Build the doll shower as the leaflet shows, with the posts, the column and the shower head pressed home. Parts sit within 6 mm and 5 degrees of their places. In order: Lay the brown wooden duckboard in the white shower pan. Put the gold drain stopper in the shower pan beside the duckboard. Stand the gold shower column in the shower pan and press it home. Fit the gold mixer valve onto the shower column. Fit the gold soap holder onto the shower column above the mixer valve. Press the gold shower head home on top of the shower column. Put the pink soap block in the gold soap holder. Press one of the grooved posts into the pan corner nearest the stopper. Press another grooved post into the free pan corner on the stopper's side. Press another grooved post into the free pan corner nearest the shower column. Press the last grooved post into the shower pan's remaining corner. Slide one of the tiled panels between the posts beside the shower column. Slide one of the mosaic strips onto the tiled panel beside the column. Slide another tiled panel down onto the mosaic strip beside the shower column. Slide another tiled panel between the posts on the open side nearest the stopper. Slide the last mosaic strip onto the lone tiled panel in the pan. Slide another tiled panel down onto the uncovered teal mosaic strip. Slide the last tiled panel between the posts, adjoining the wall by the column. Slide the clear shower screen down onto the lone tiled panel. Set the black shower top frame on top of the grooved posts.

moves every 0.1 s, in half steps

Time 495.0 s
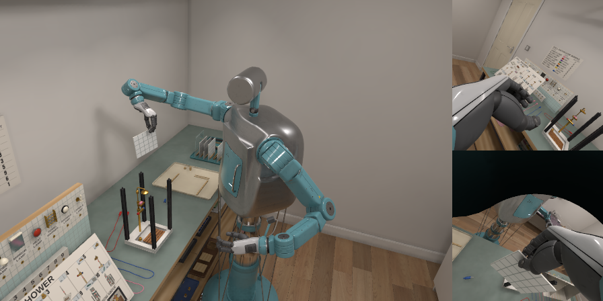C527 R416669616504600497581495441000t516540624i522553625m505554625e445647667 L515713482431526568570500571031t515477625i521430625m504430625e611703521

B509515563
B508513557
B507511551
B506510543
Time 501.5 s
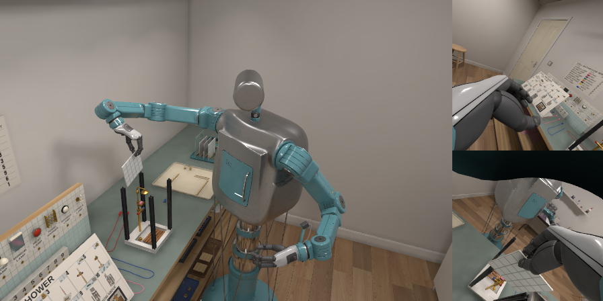C527 R411675571506600501595494469000t516540624i522553625m504554625e425648626 L542713467416526547549500587031t515477625i521430625m504430625e624703531

hold
hold
R500496498
R500492498
R500486498
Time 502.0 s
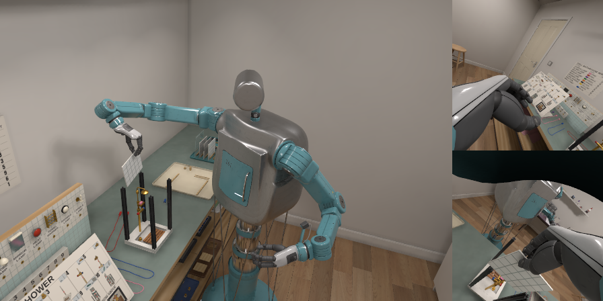C527 R411675570506600501595494469000t516540624i522553625m504554625e425647626 L542713467416526547549500587031t515477625i521430625m504430625e624703531

R500480498
R498480496498502500500
R498482492e500486496
R497484488498502498500
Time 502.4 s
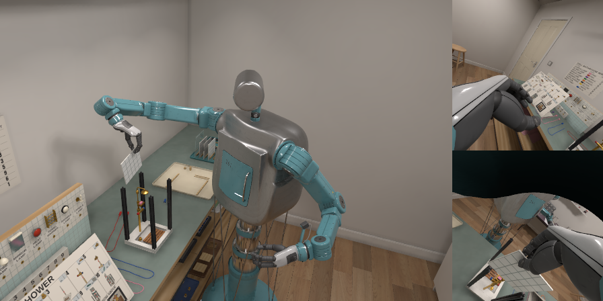C527 R411671569506600500595494468000t516540624i522553625m504554625e425645625 L542713467416526547549500587031t515477625i521430625m504430625e624703531

R495490484498502498500
R493496482496502498500
R493498482496502498500
R495500486
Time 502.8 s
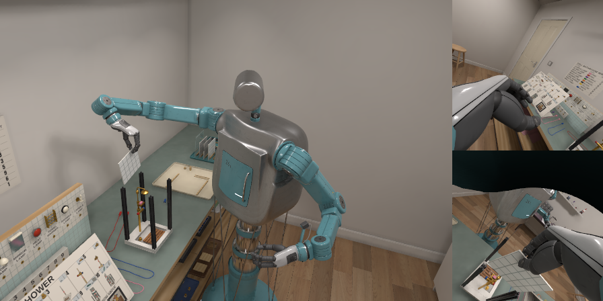C527 R409669566508600497594492467000t516540624i522553625m504554625e424645621 L542713467416526547549500587031t515477625i521430625m504430625e624704531

R497500488
R495500488
R495502490
R498502492
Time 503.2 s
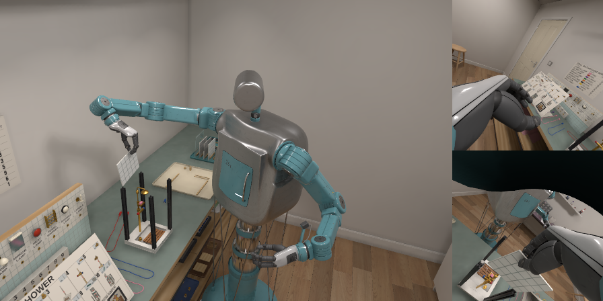C527 R409669564508600497594492467000t516540624i522553625m504554625e424644619 L542713467416526547549500587031t515477625i521430625m504430625e624704531

R498500496500502500500
R500500498
hold
R500500500
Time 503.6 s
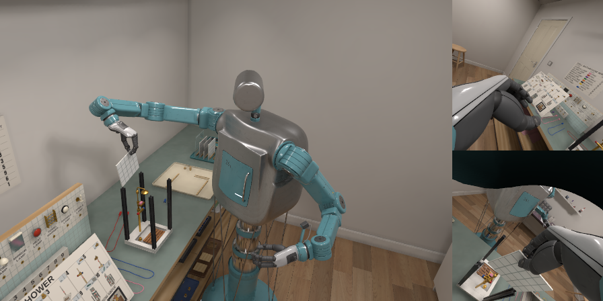C527 R408670563508600497594492466000t516540624i522553625m504554625e424644618 L542713467416526547549500587031t515477625i521430625m504430625e624704531

hold
hold
hold
hold
